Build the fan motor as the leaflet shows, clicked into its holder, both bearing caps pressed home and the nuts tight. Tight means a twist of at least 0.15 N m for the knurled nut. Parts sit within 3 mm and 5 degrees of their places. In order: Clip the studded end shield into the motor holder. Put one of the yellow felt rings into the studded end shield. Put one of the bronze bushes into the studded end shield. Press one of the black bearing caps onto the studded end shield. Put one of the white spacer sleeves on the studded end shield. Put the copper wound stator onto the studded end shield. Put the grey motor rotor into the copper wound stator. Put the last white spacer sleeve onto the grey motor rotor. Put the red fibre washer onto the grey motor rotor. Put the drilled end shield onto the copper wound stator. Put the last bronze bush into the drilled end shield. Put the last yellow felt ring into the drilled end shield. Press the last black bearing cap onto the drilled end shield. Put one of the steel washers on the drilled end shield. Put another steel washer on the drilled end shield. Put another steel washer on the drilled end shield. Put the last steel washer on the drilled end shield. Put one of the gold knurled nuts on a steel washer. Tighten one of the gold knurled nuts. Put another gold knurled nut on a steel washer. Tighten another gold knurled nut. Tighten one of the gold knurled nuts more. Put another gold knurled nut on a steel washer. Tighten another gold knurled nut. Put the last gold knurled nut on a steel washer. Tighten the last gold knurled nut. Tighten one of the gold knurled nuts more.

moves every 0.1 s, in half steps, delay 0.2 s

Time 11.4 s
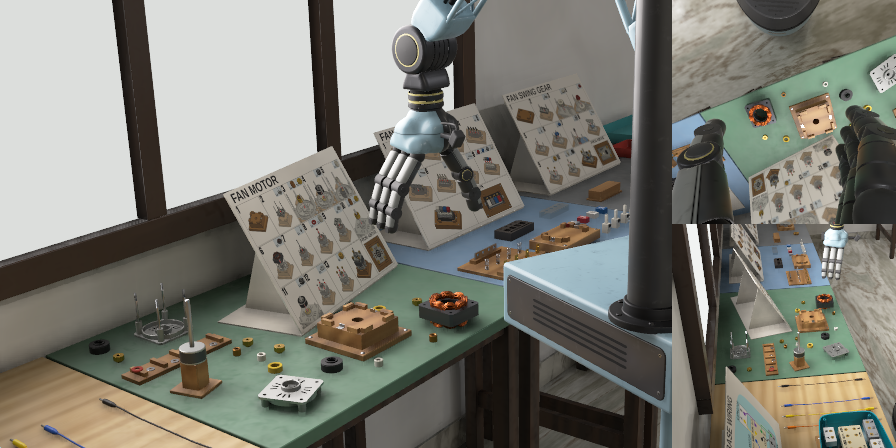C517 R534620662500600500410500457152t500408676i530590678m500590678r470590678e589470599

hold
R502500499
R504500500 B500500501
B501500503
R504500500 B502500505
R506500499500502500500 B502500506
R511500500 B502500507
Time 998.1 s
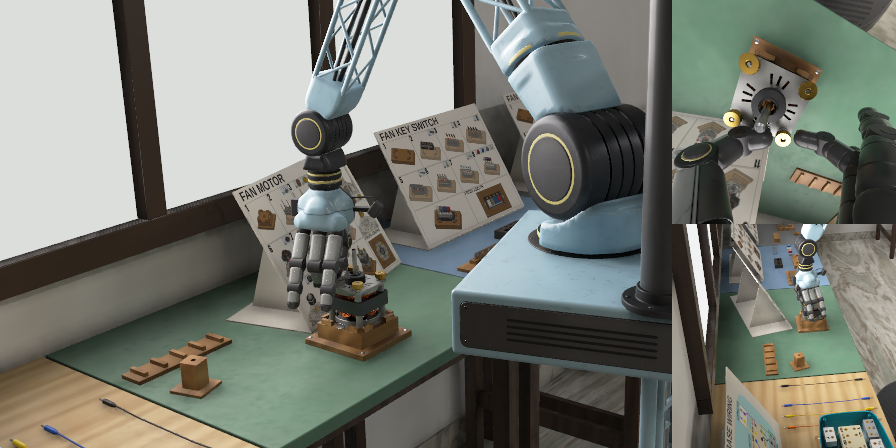C517 R490653667500600500471500404025t500474657i530613666m500522660r470613667e538484632

R502500499500422500500i500508493r500509493
R500500500500420500500r500506495
R500500500500420500500i500503498
R500500500500426500500i500503497
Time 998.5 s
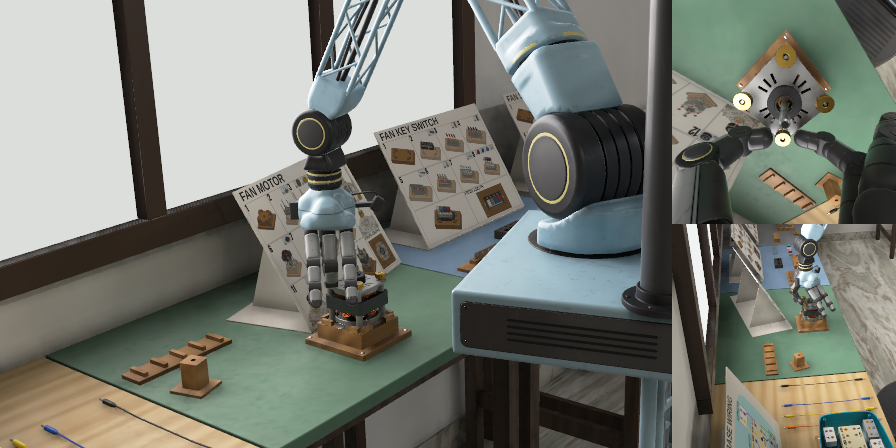C517 R490653667500600500521500402025t500474657i530621660m500522660r470623658e544486637

R500502500500456500500i500503497r500501499
R500500500500486500500
Ri500501499
hold
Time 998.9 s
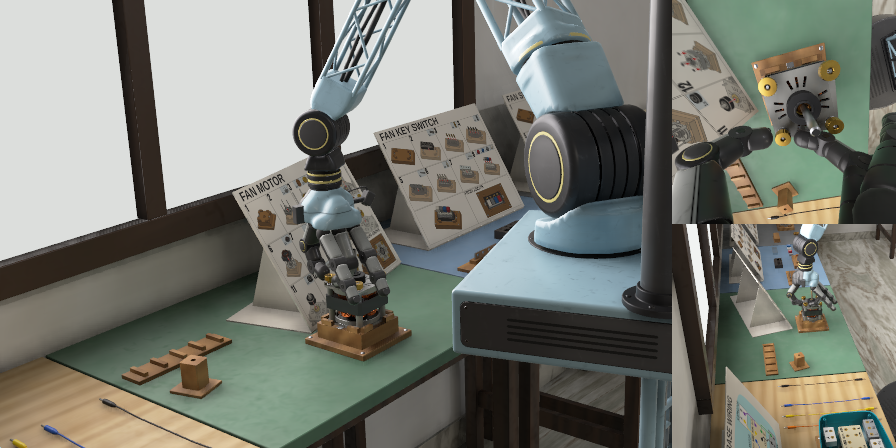C517 R490653667500600500554500416025t500474657i530624658m500522660r470624657e548487640

Rt500502501m500498500
Rt500505501m500495500
R500500500t500505500m500495500
Rt500505500m500495500
Rt500499500m500498500
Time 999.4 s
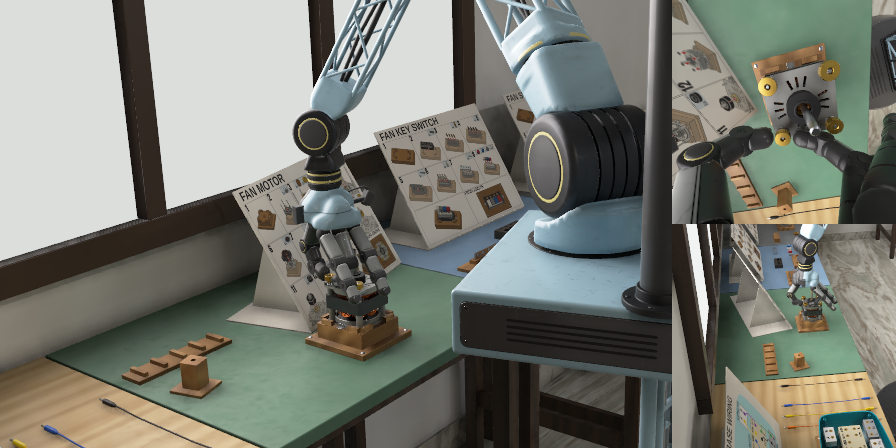C517 R490653667500600500554500416019t500477658i530624657m500519660r470625657e548487640

Rt500501499i500499501m500496498r500499501
Rt500503497i500494505m500493496r500493506
Rt500506497i500493506m500491495
R500500500501504502500t500505497i500492506r500492506
R500500500501532502500t500506498i500492506m500490496r500492506
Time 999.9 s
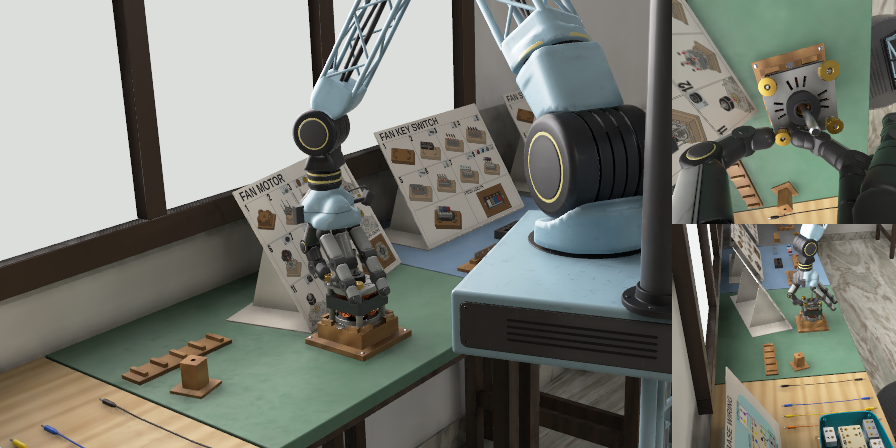C517 R490653667500600500553500416016t500478658i530621660m500517660r470621660e548487640

R500498500500564500500i500492506r500492506
R499498498499578498500i500492505r500492505
R500500500500580500500i500492505r500492505
R500500500500580500500t500506497i500492505r500492505
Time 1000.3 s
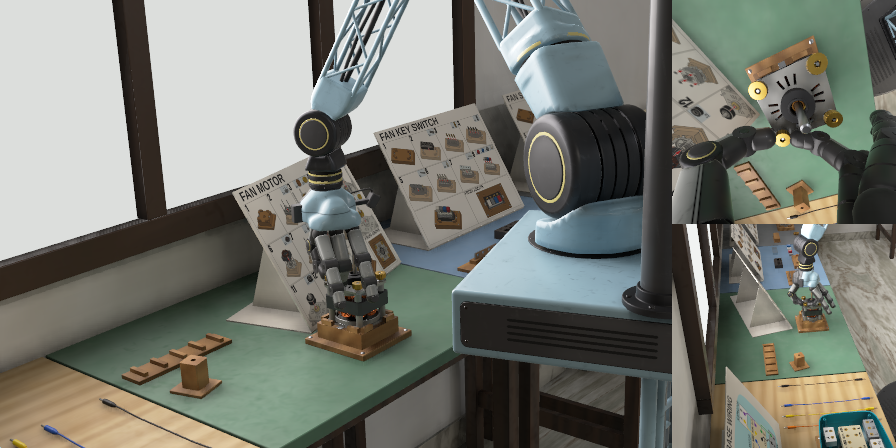C517 R490653667500600500524500403015t500478658i530612667m500517660r470611667e544486637

R500500500500574500500i500492505r500492505
R500500500500546500500i500492504r500492504
R501498502500516500500
Ri500495502r500496502
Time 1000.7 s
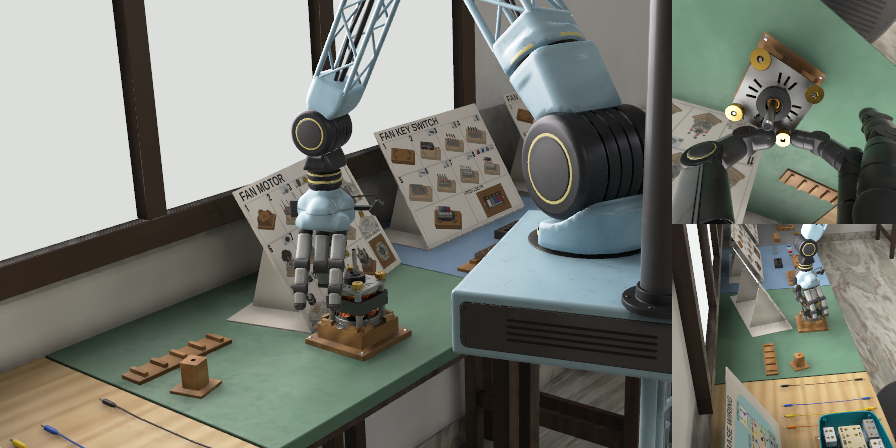C517 R490653667500600500469500405015t500479658i530602673m500517660r470601673e539484632

R500500500i500496502m500490495r500497501
Rt500504498i500498501m500492496
Rt500501499i500501500m500497499r500501500
Rt500499500i500502499m500500501
Ri500502499m500501500r500502499
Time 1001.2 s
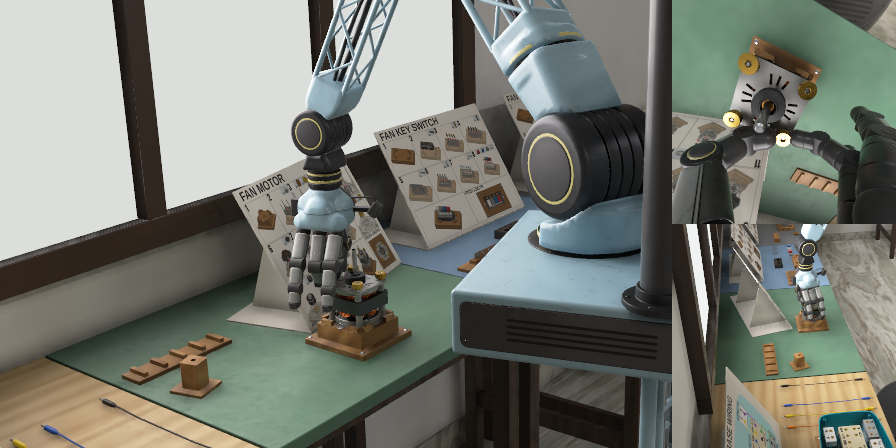C517 R490653667500600500466500406017t500478658i530596676m500518661r470597676e539484632

Rt500499500
Rt500499500m500501500
Rt500497500m500503500
Rt500495500m500504500
Rt500497500i500502499m500504499r500502499
Rt500499500i500514492r500514492
R500500500500494500500t500501500i500517490r500517490
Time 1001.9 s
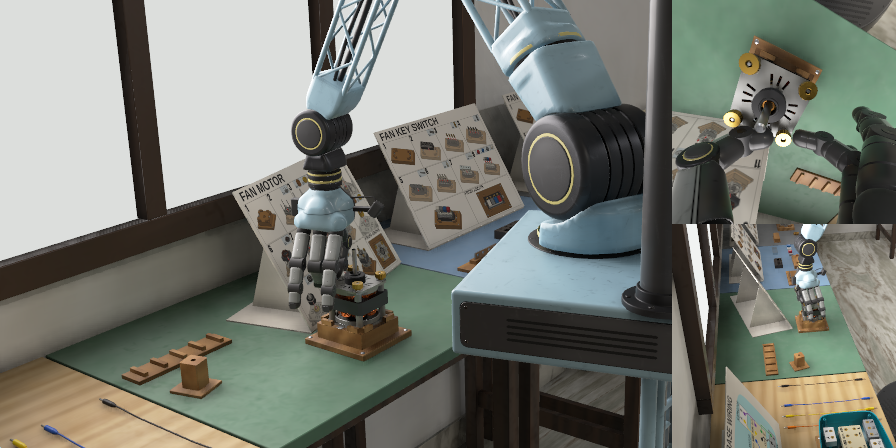C517 R490653667500600500467500406025t500474658i530598675m500522661r470598675e539484632

R500500500500466500500i500516490r500516490
R502500499500436500500i500514490r500514490e520504515
R503500501500422500500i500510492r500510492
R500498500500420500500i500506494
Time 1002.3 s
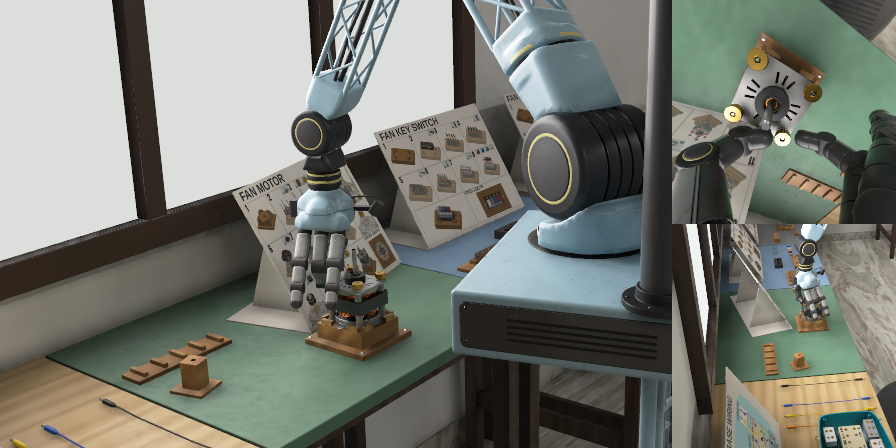C517 R490653667500600500491500400026t500474658i530618663m500523660r470618663e541485634

R500498500500420500500i500503497r500502498
R500500500500426500500r500504497
R500502500500456500500
R498500501500486500500i500501500r500502498
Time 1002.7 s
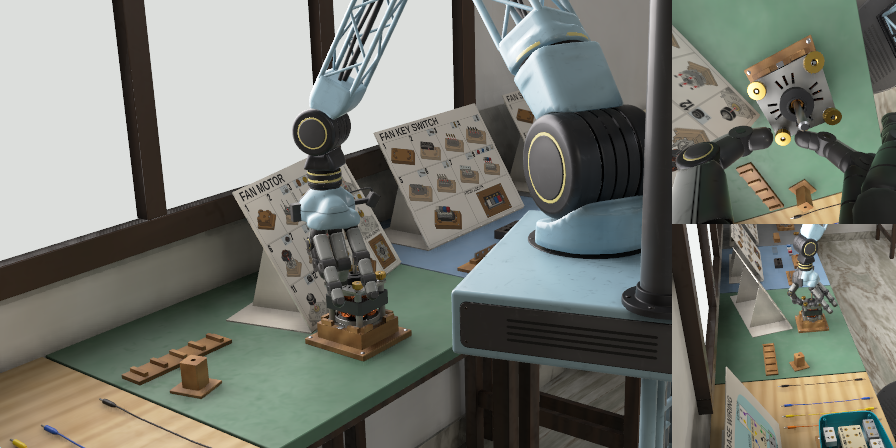C517 R490653667500600500548500412026t500475658i530624657m500523660r470622659e548487639

Rr500501499
hold
Rt500502500m500498500
Rt500505500m500495500
R502500499
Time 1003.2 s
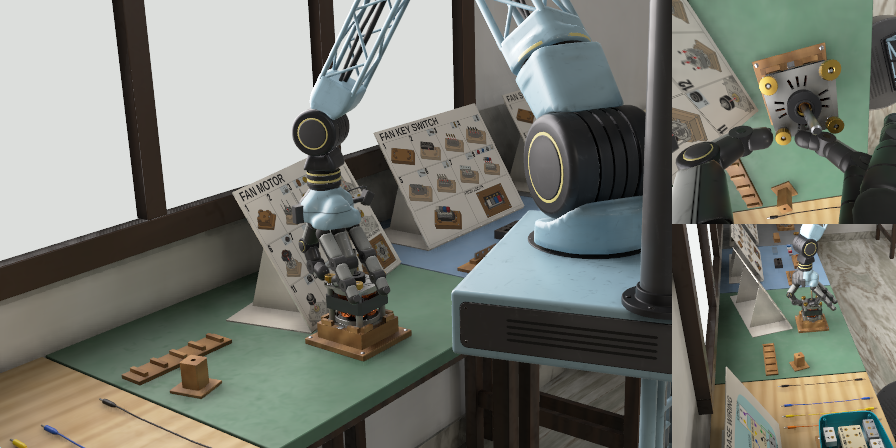C517 R490653667500600500554500416026t500475658i530625657m500523660r470625657e548487640

Rt500504500m500495500
Rt500498500m500495500
Rm500495500
Rt500501499i500499501m500497498r500499501
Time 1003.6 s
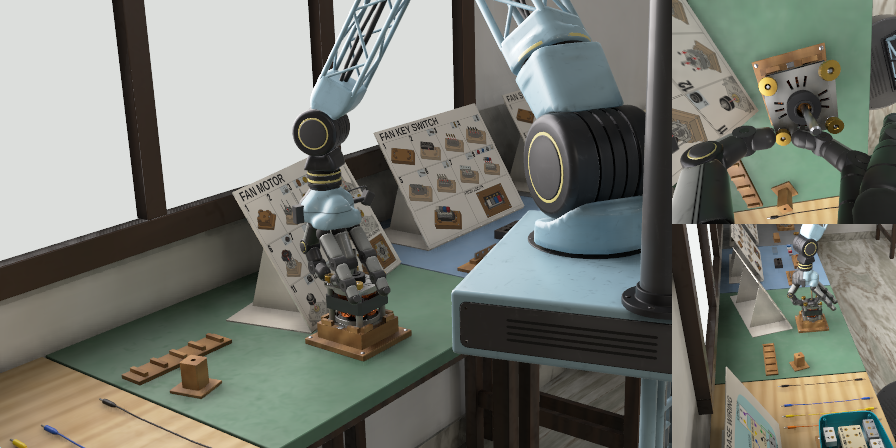C517 R490653667500600500554500416017t500478658i530625657m500518660r470625657e548487640

Rt500505498i500495504m500495497r500493506
R498500501500504500500t500507497i500493506m500493495
R500500500500532500500i500493506r500492506
R500500500500564500500t500506498i500492506m500491496r500492506
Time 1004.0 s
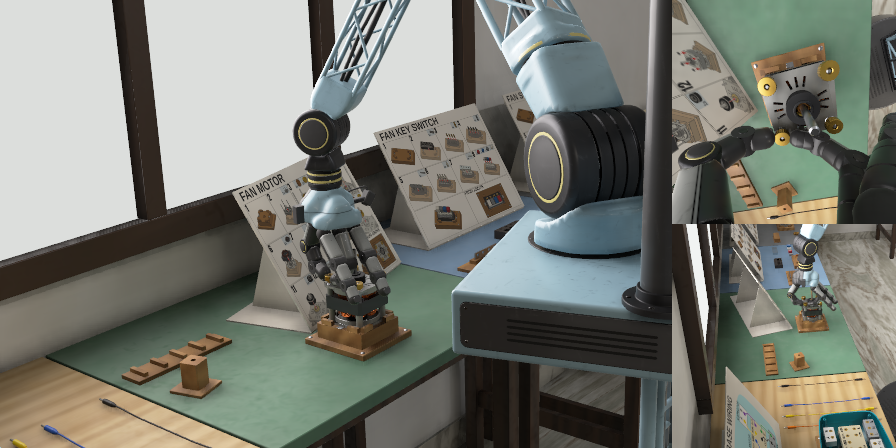C517 R490653667500600500553500415015t500478657i530622660m500516660r470621660e548487640

R500500500500578500500i500492506r500492506
R500500500500580500500i500492506r500492505
R500500500500580500500i500492505r500492505
R500500500500574500500i500493504r500492505
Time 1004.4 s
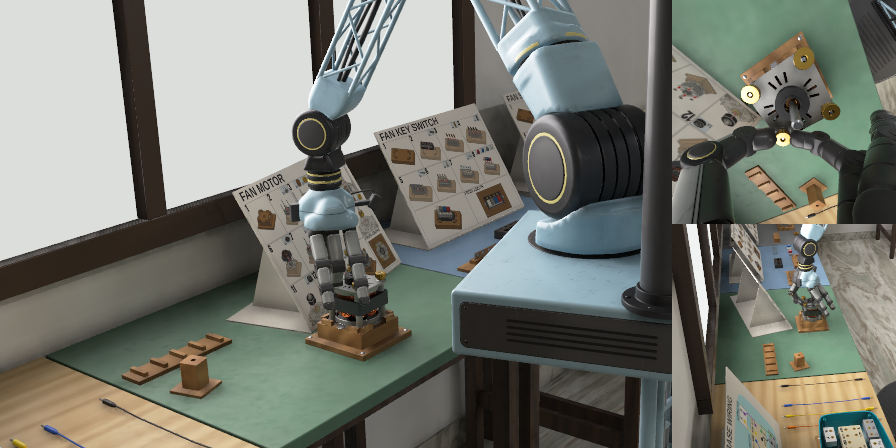C517 R490653667500600500510500400014t500479657i530612667m500516660r470611667e542485635

R502500499500546500500r500492505
R502500499500516500500i500494503r500492504
Ri500494503r500495502
Ri500494503r500497501
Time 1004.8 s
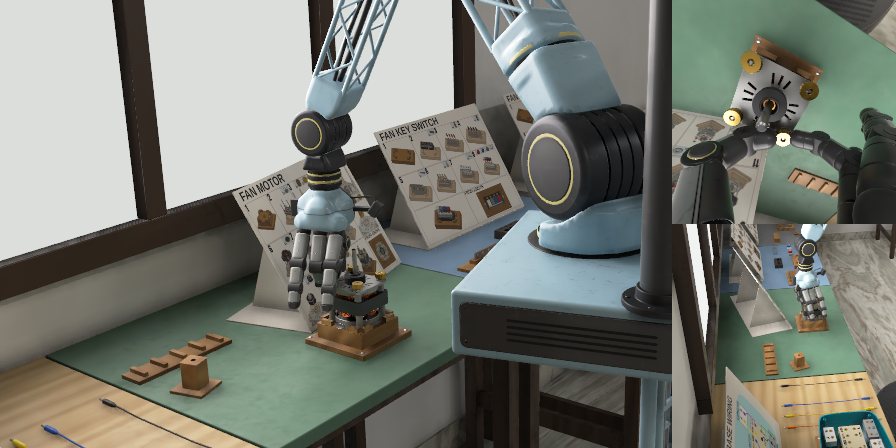C517 R490653667500600500466500406014t500479657i530604672m500516660r470601674e538484632

Rt500504498m500493497r500498501
Rt500501499i500501499m500497499r500501500
Rt500499500i500504498m500501500
hold
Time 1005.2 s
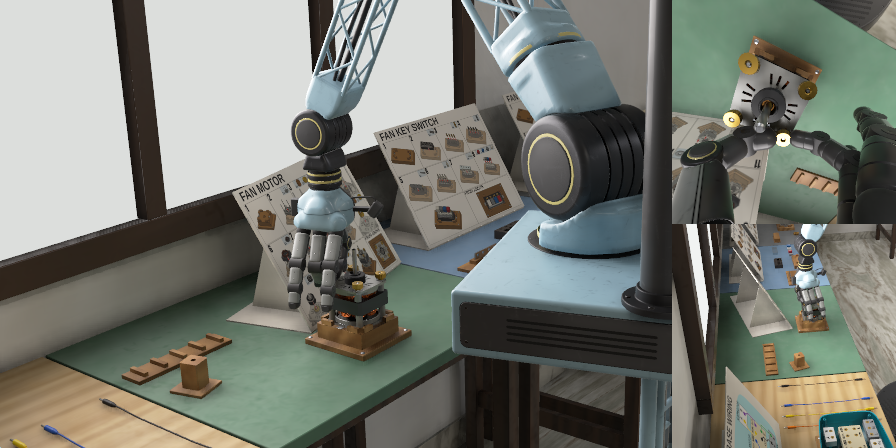C517 R490653667500600500466500406015t500479657i530598675m500517660r470597675e538484632

R500500500t500499500i500502499
Rt500499500m500501500
Rt500497500m500503500
Rt500495500m500504500
Rt500496500i500502499r500502499
Rt500499500i500512493m500502500r500514492
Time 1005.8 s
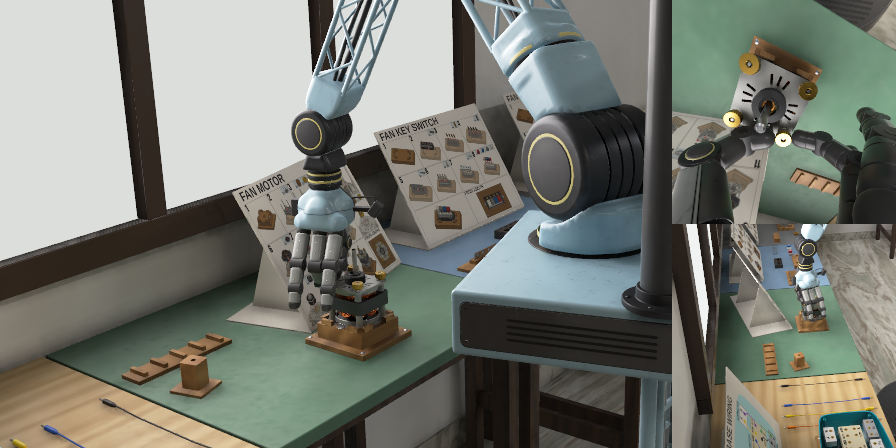C517 R490653667500600500467500406022t500476658i530602673m500521660r470598675e538485632

R500500500500494500500i500516490r500519488
R500500500500466500500i500515489r500518487
R500500500500436500500i500511491r500511491
R503500501500424500500i500507494r500508493
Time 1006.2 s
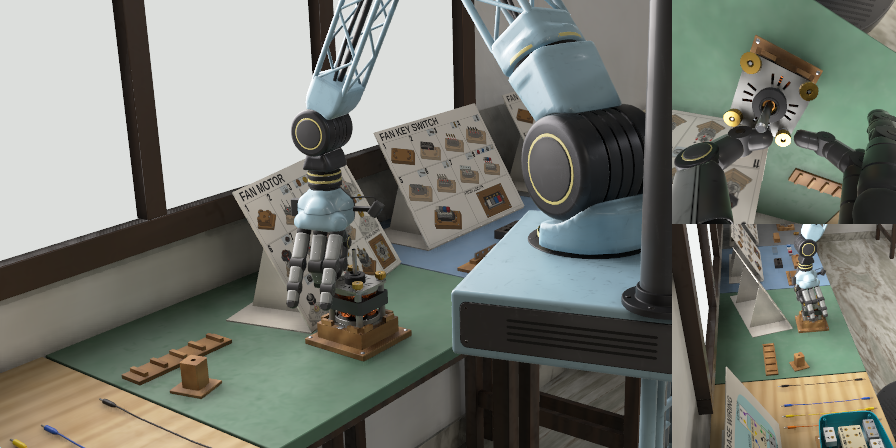C517 R490653667500600500477500403025t500474657i530617664m500522660r470616664e540485633

R503500501500420500500i500505496r500505496
R500500500500420500500
R500500500500426500500e526508519
R500500500501454502500r500501500
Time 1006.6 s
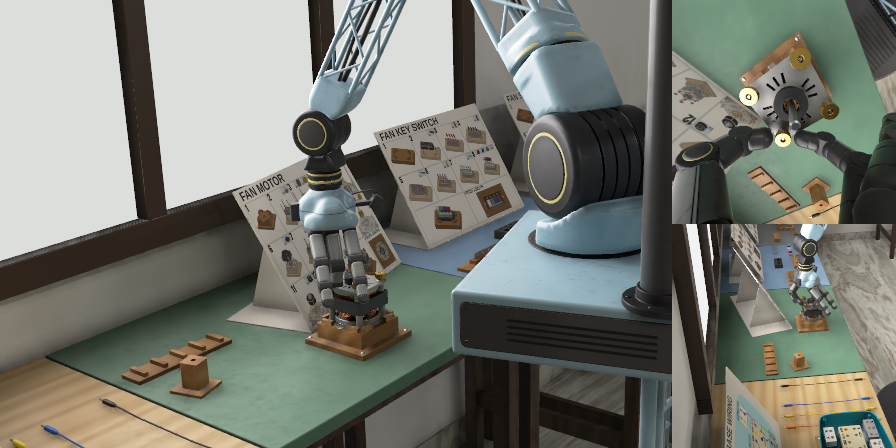C517 R490653667500600500536500407025t500474657i530625657m500523660r470624657e547487639

hold
R500498500500500500500
R500500500
Rt500502501m500498500
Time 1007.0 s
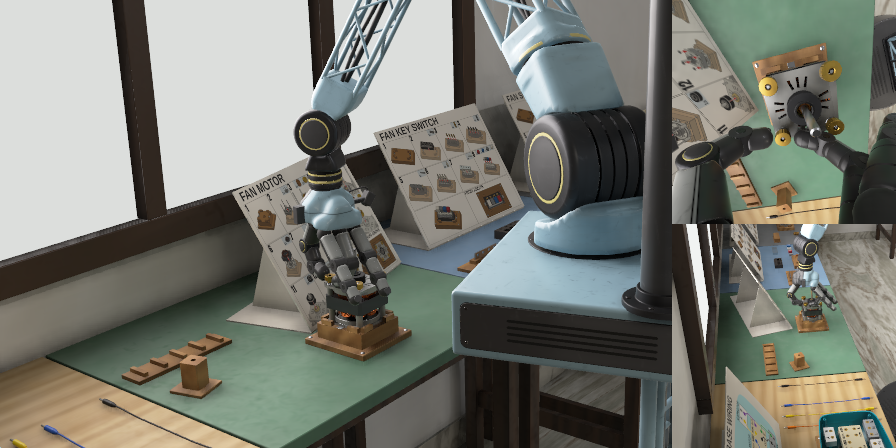C517 R490653667500600500554500416025t500474657i530625657m500523660r470624658e549487640

Rt500505501m500495500
Rt500505500m500495500
Rt500505500m500495500
Rt500499500m500499500
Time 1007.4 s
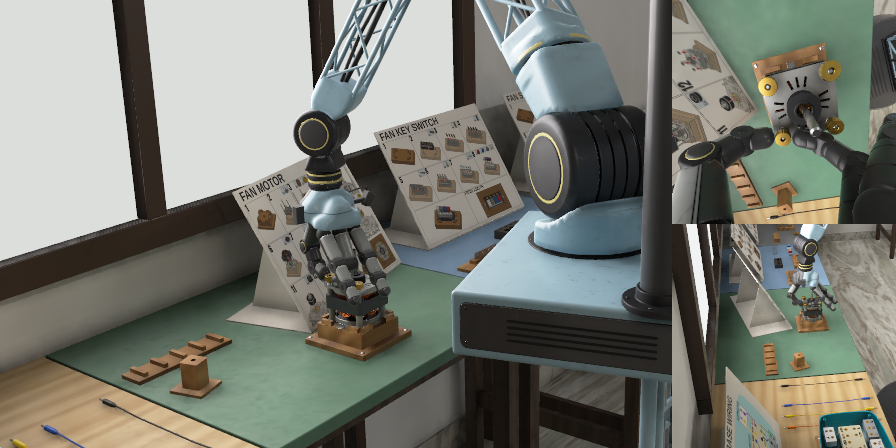C517 R490653667500600500554500416018t500478658i530625657m500519660r470624658e548487640

Rt500501499i500499501m500496498r500500499
Rt500503497i500495504m500493496r500496503
Rt500505497i500491507m500491495r500493506
R500500500500506500500t500505497i500492506r500493506
R500498500500534500500t500506497i500492506m500491496r500494504
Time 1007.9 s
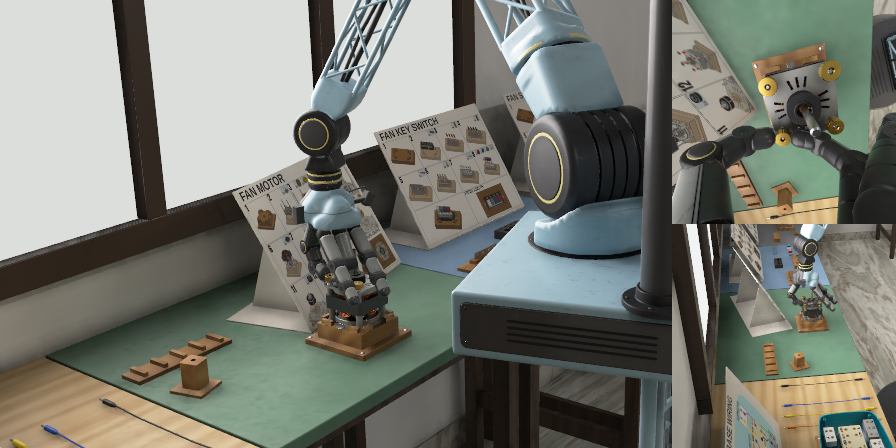C517 R490653667500600500554500416016t500478658i530621660m500517660r470618663e548488640

R500498500500564500500i500492505r500495504
R500498500500576500500i500492505m500491496r500495503
R500498500500580500500i500492505r500494504
R500498500500580500500i500492505m500491496
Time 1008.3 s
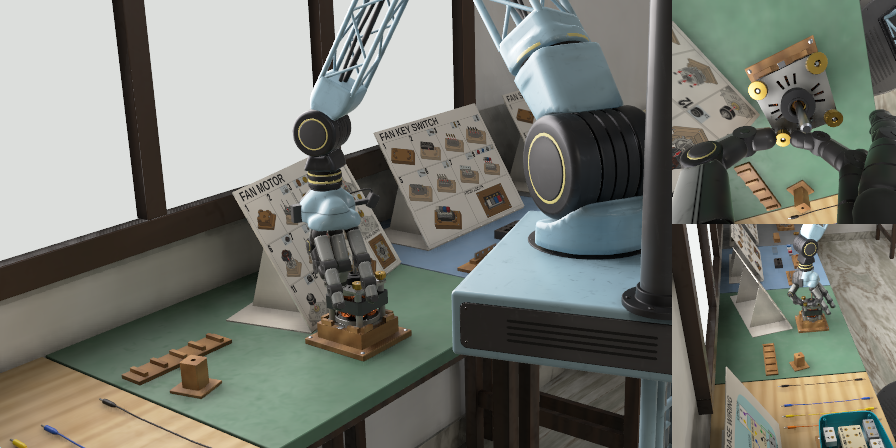C517 R490653667500600500524500403014t500479657i530610668m500517659r470610669e544486636

R500498500500574500500t500505498i500492505r500496503
R500498500500546500500i500491504r500498501
Ri500494503r500501499
Ri500495502r500503498
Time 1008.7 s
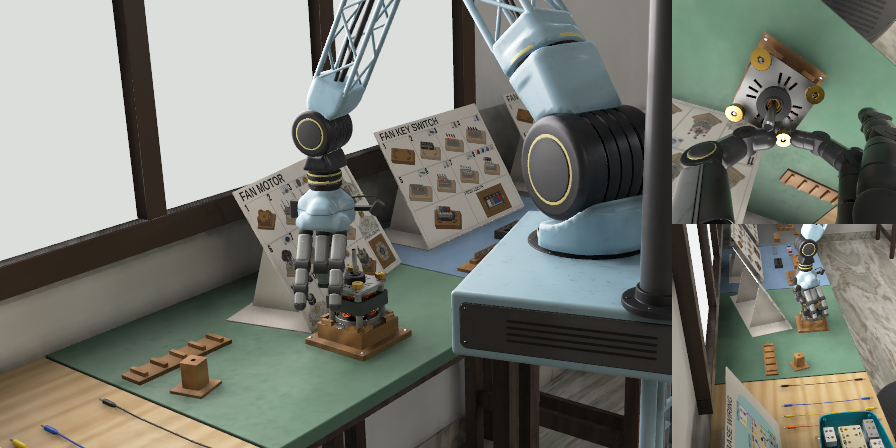C517 R490653667500600500469500405014t500479657i530601674m500517660r470605672e539485632

hold
Rt500504499i500499500m500493497r500505497
R500500500500500500500t500501499i500501500m500497499r500499500
Rt500499500i500502499m500501500r500497502
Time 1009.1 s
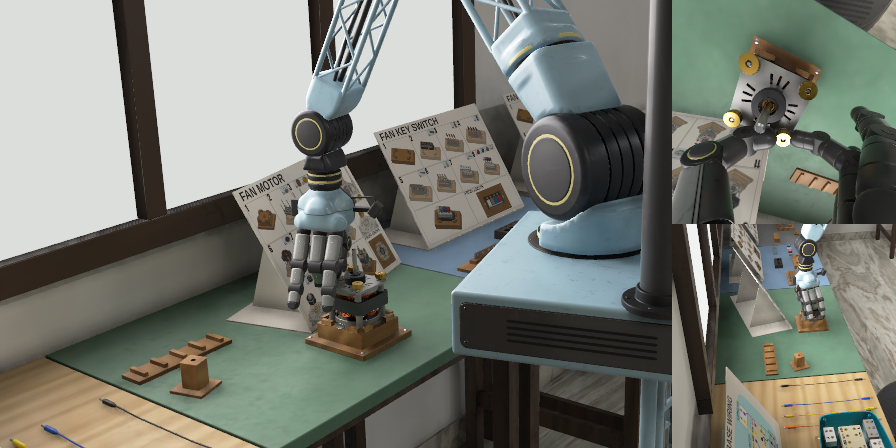C517 R490653667500600500467500406014t500479657i530595676m500517660r470604673e538485632

hold
Rt500499500
Rt500499500m500501500
Rt500497500i500505498m500504500r500505497
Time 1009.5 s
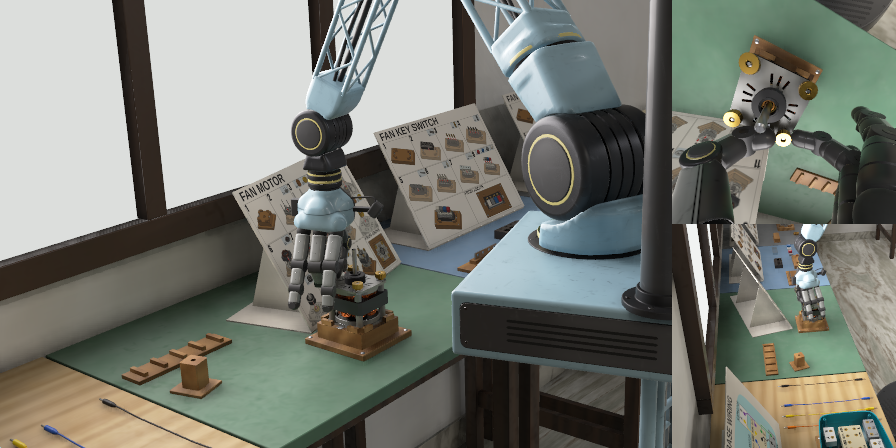C517 R490653667500600500467500406018t500477658i530596675m500519660r470601675e538485632

Rt500495500m500505500
Rt500497500i500507497r500506496
Rt500499500i500514491m500501500r500512492
R500498500500494500500i500516489r500510493
R500498500500466500500i500516489r500515488
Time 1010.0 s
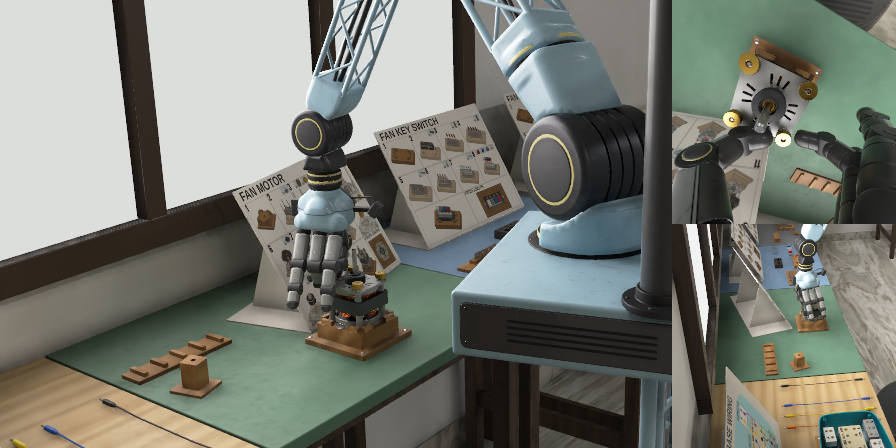C517 R490653667500600500467500406026t500474658i530606671m500523660r470607671e538485632

R502500499500436500500i500511492
R503500501500424500500i500507495r500509492
R501500502500420500500
R500500500500420500500i500502498r500507494
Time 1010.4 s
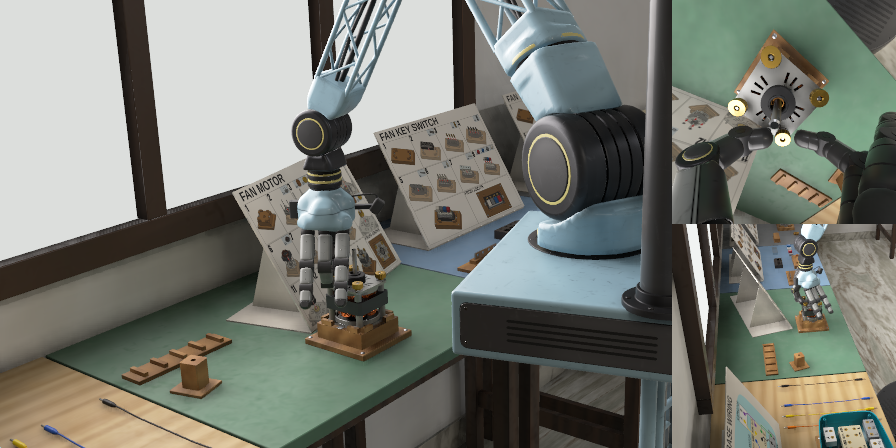C517 R490653667500600500506500400025t500474658i530622659m500523660r470617664e543486635

R500500500500426500500r500507494
R500500500500454500500r500503497
Rr500504496
Rr500502498
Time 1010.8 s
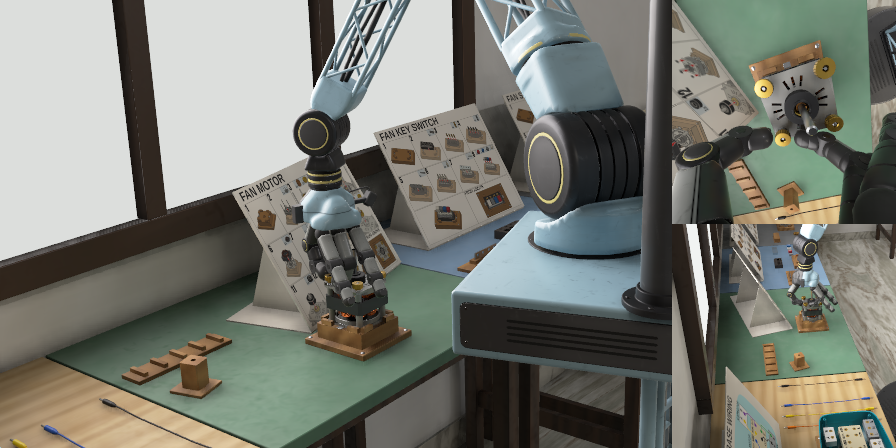C517 R490653667500600500554500416025t500474658i530624657m500523660r470622659e549488640

hold
hold
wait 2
R500500500500502500500t500504500m500496500
R500500500500508500500t500505500m500495500
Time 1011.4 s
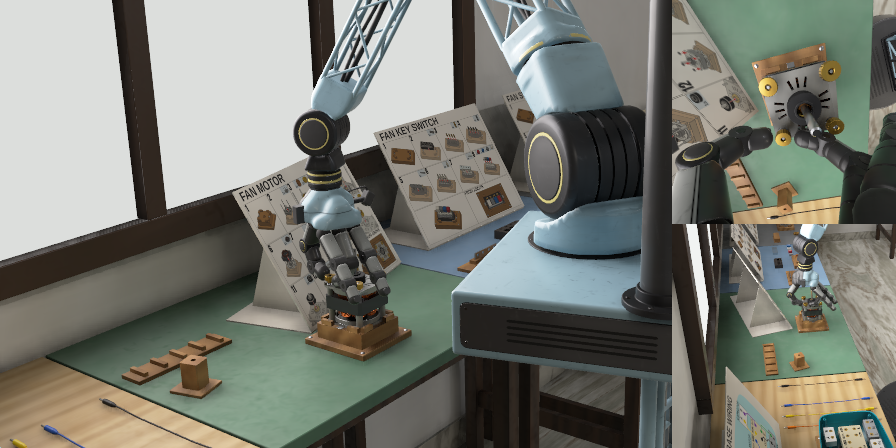C517 R490653667500600500554500416025t500474658i530624657m500523660r470625657e549488640

R500500500500534500500m500495500
R500500500500562500500t500504500m500495500
R500500500500576500500t500499500m500498499e464486470
R502500499500578500500t500501499i500496503m500495497r500496503
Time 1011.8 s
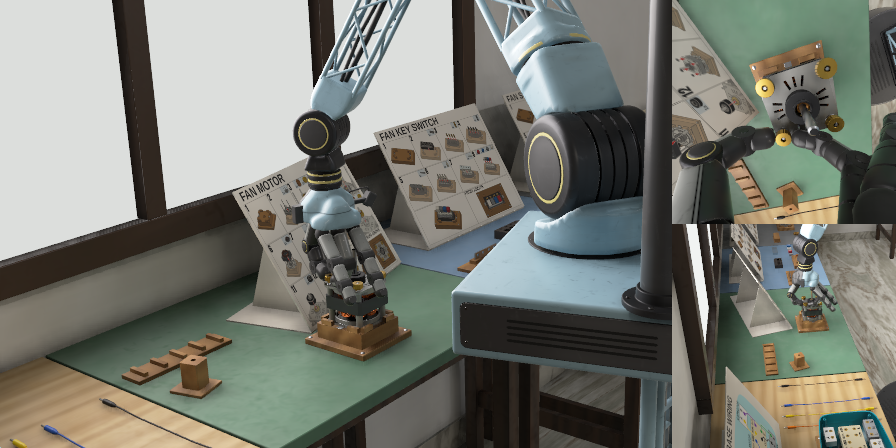C517 R490653667500600500538500407017t500478658i530624657m500519661r470625657e546487638

R499500498500576500500t500503497i500493506m500492495r500493506
R500498500500570500500t500505497i500492506m500491495r500492506
R501498502500544500500t500506497i500492506m500491496r500492506
Ri500492506r500492506
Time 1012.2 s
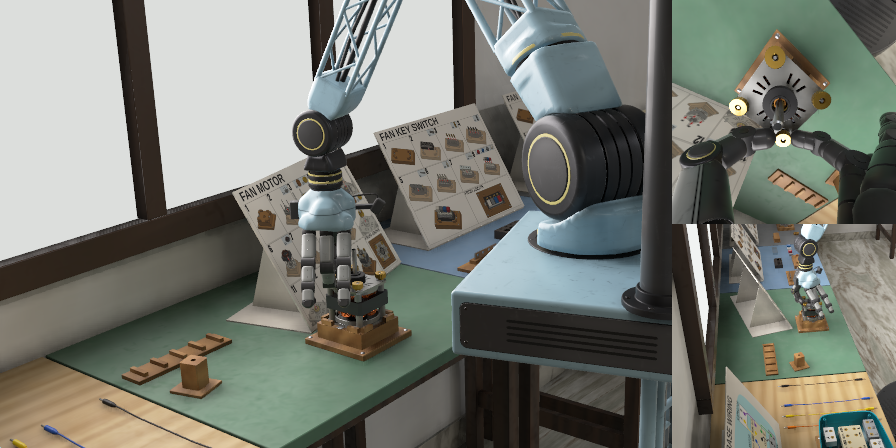C517 R490653667500600500481500402015t500478657i530620661m500517659r470620661e539485633

Ri500492505m500491496r500492505
R500498500t500505498i500492505r500492505
R500498500500500500500t500504499i500495503m500493497r500495503
Rt500501499i500502499m500497499r500502499
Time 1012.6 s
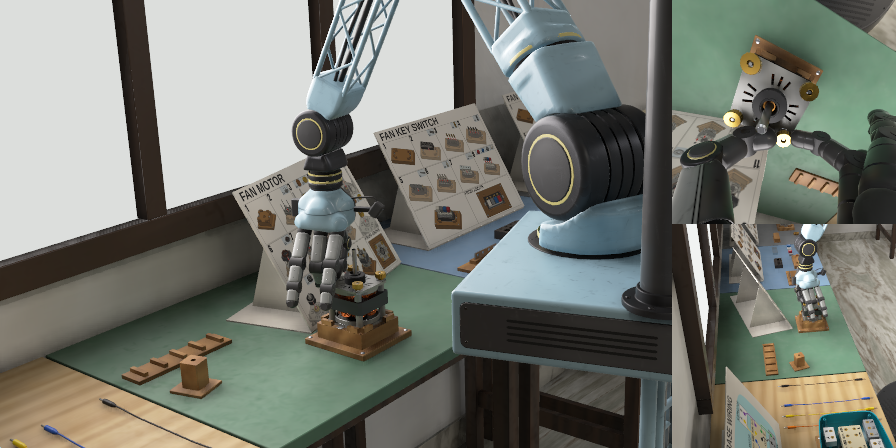C517 R490653667500600500468500405014t500479657i530609669m500517660r470609668e539485632

Rt500500499i500505497m500501500r500505497
Rt500499500i500505497
hold
Rt500499500m500501500
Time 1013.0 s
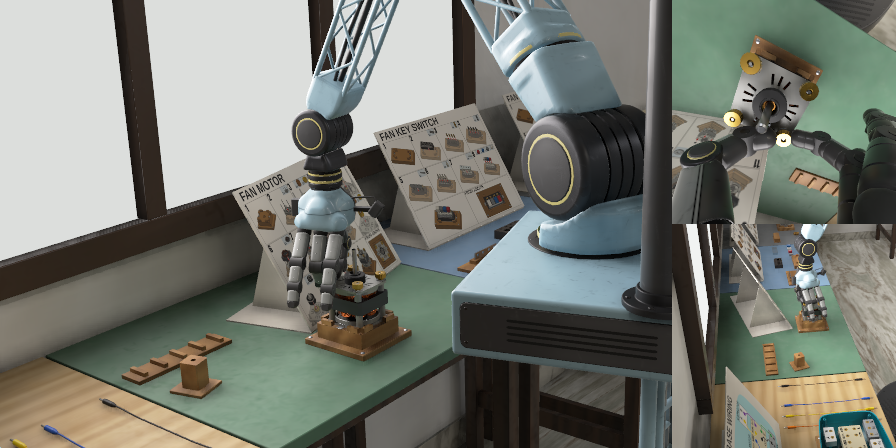C517 R490653667500600500468500405017t500478657i530610668m500518660r470610668e539485632

Rt500496499m500503499
Rt500495499m500503499
Rt500497500i500502499m500503500r500502499
Rt500499500i500507495r500507495
R500500500500494500500t500501501i500509493r500509493
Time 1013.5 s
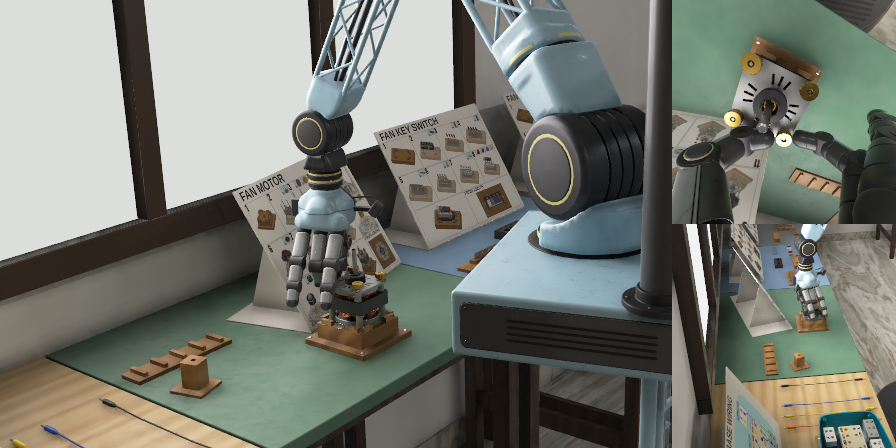C517 R490653667500600500468500405024t500475657i530612667m500521660r470612667e539484632

R500500500500468500500i500508493r500509493
R500500500500438500500i500506495r500506495
R502500499500426500500i500504497r500504497
R502500499500424500500
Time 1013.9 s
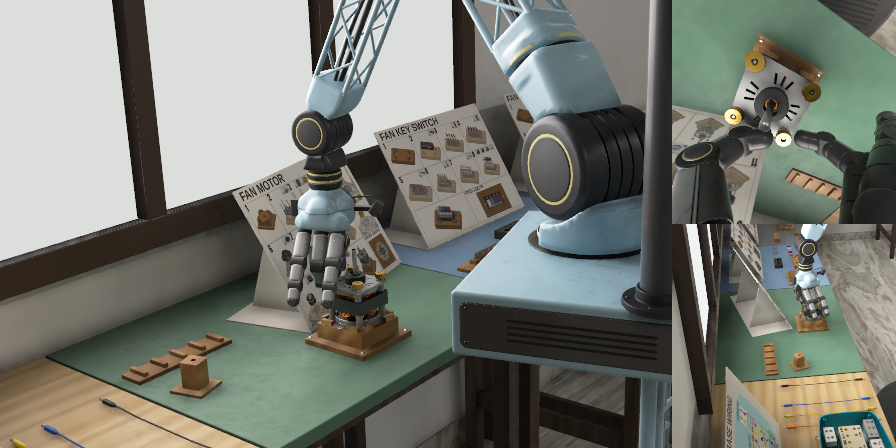C517 R490653667500600500492500400024t500475658i530622659m500523660r470622659e541485634

R500500500500424500500i500501499r500501499
R500500500500428500500
R500500500500456500500
Ri500502498
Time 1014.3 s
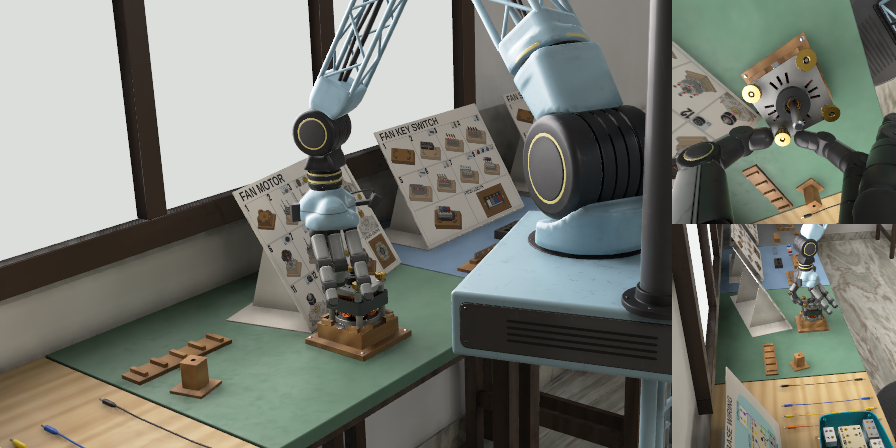C517 R490653667500600500541500409024t500475658i530624658m500523660r470624658e548487640

hold
R500500500500500500500i500503497
hold
hold
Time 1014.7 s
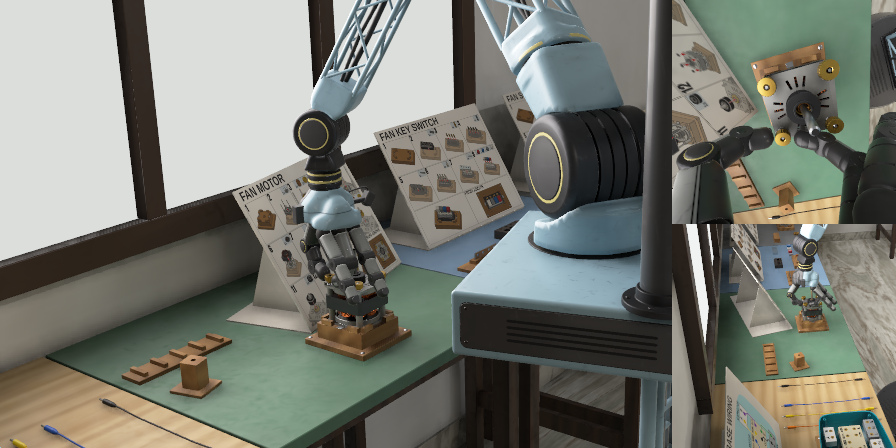C517 R490653667500600500552500415024t500475658i530623659m500523660r470624657e549488640

Rt500502500i500502498m500498500
Rt500505500m500495500
hold
Rt500504500i500503497m500495500
Rt500498500m500498500
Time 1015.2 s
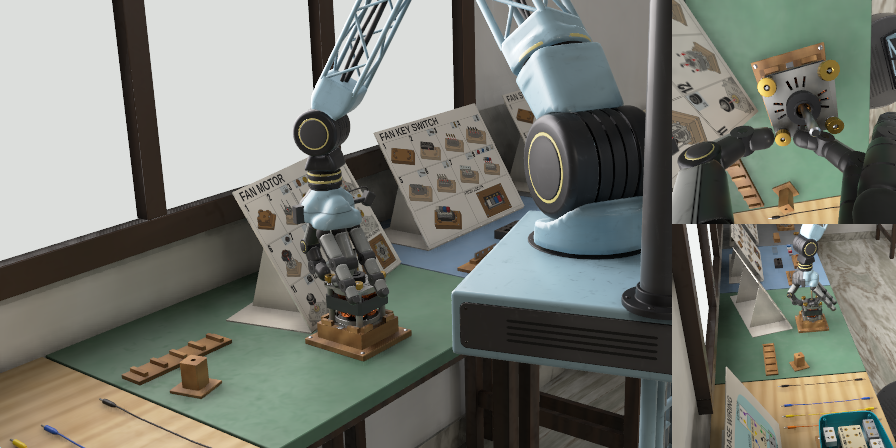C517 R490653667500600500553500415019t500478658i530621660m500520660r470624657e549488640

Rt500500499i500503498m500497498r500499501
Rt500503497i500499500m500494496r500493506
Rt500506497i500494504m500491495
R500500500500506500500i500492506m500492496r500492506
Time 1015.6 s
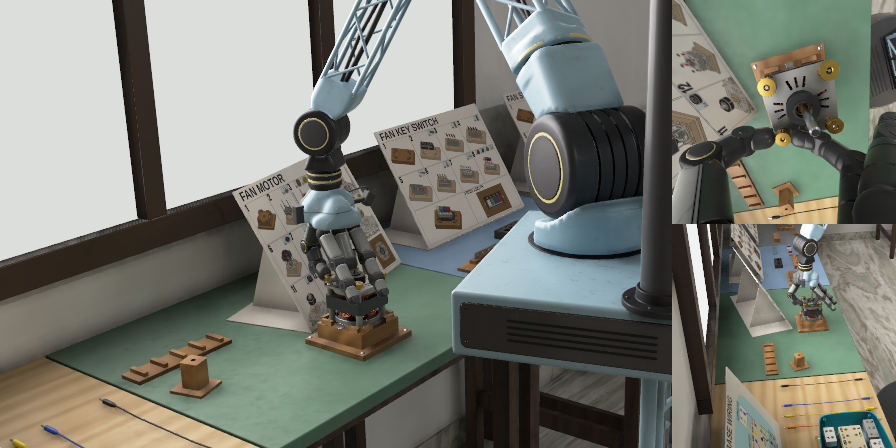C517 R490653667500600500553500415016t500478657i530621660m500517660r470623659e549488640

R500500500500532500500t500506498i500492506m500492497r500492506
R500498500500562500500i500492505m500492497r500492506
R500498500500574500500i500492505r500492505
R500500500500576500500i500492505m500491496r500492505
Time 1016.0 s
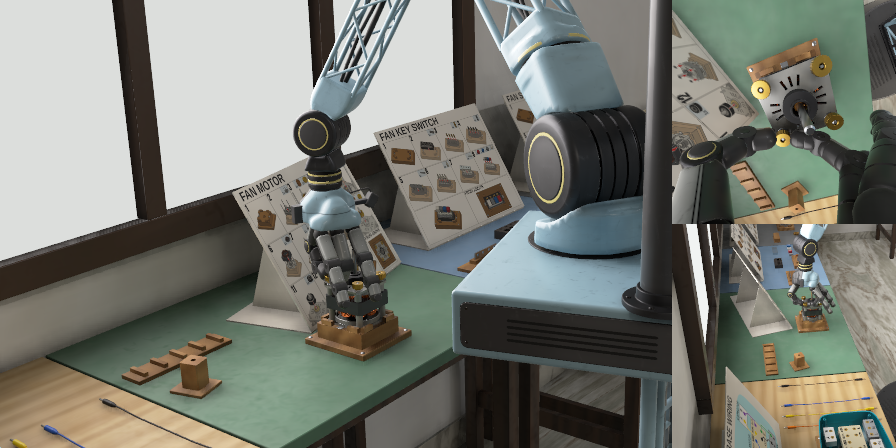C517 R490653667500600500531500405014t500479657i530611667m500517659r470612667e546487638

R500500500500578500500t500506498i500492505r500492505
R500498500500572500500i500492505r500492505
R500498500500544500500i500491504m500490496r500493504
hold
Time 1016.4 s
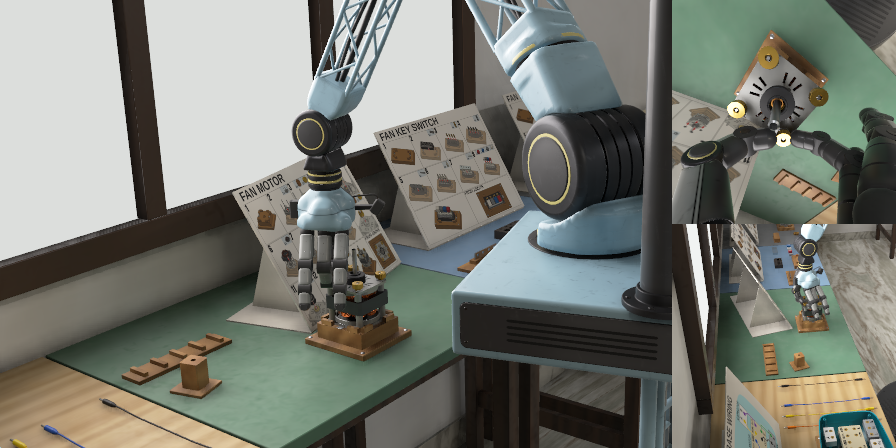C517 R490653667500600500475500403014t500480658i530602673m500517660r470603673e540485633

hold
Rt500504498i500499501m500493497
Rt500501499i500501500m500497499r500501500
Rt500499500m500500499
Ri500501499m500501500
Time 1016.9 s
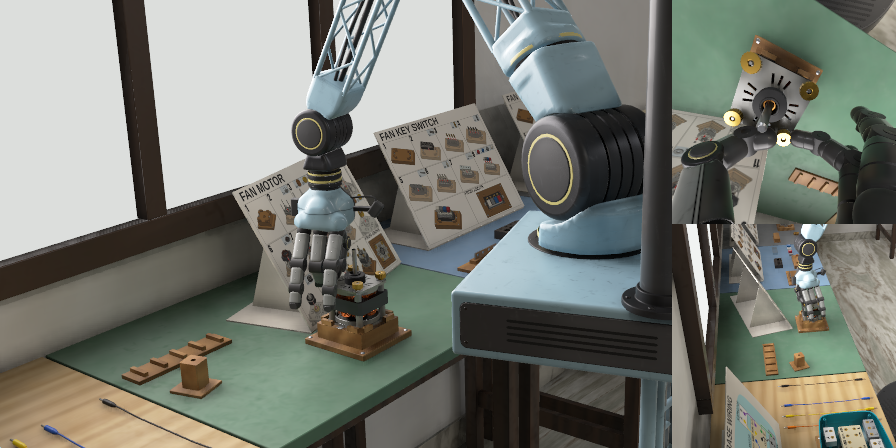C517 R490653667500600500469500405017t500478658i530596675m500518660r470600675e539485633

Rt500499500
Rt500499500m500501500
Rt500497500m500503500
Rt500495500m500504500
Rt500496500i500504499r500503498
Rt500499500i500516492r500511493
R500500500500496500500i500519488r500513492
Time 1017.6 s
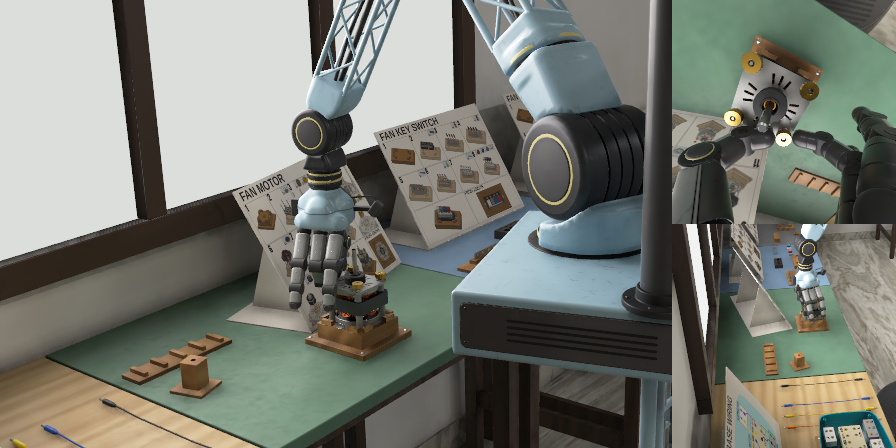C517 R490653667500600500469500405024t500475658i530597675m500522660r470600675e539485633

R502500499500468500500i500516489r500514491
R502500499500438500500i500513490r500511491e517504514
R500500500500426500500r500510491e522506519
R497500499500424500500i500505496r500509492
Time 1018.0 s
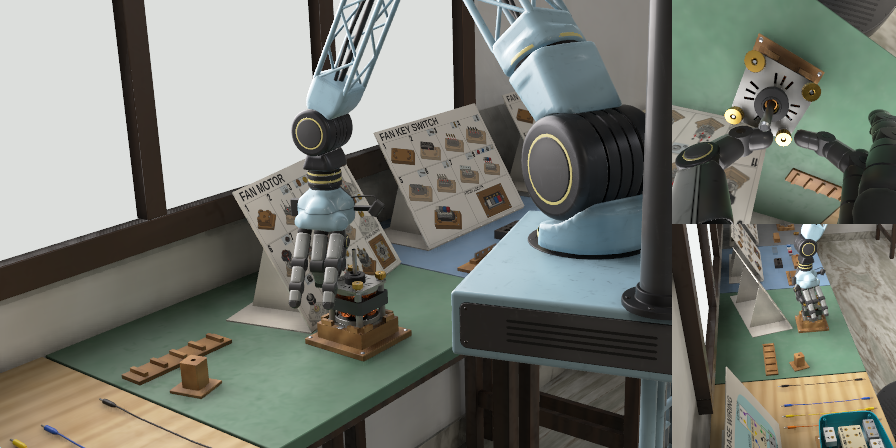C517 R490653667500600500492500400025t500475658i530619662m500523660r470616664e541485634

R500500500500422500500i500503498r500508493
R500500500500428500500
R500500500500456500500r500503497
Rr500503497
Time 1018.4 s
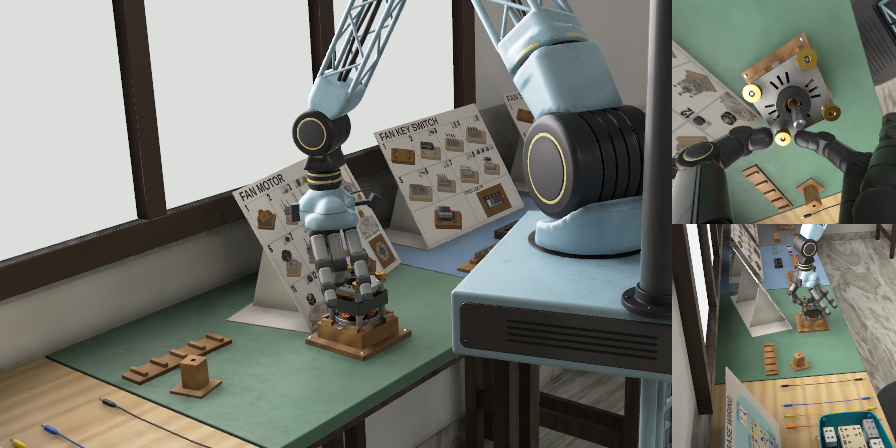C517 R490653667500600500541500409025t500475658i530625657m500523660r470620661e548487639

Ri500501499
Rr500503497
Rt500502500m500498499r500506495
Rt500505500m500494500
